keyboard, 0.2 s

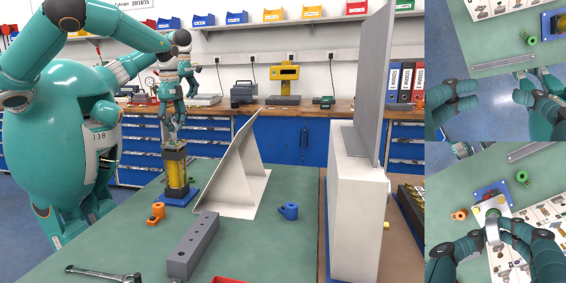R -134 206 952, 1 100 1, 63 -1 78, 4, tips 0 -10 141, 12 10 146, -12 12 147. L -114 152 1235, 0 100 0, -56 0 -83, 41, tips 0 30 129, 12 -28 130, -12 -28 130. Base. Camera 457, -1 26 96, 100 4 0

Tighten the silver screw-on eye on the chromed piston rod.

R> e19 x4
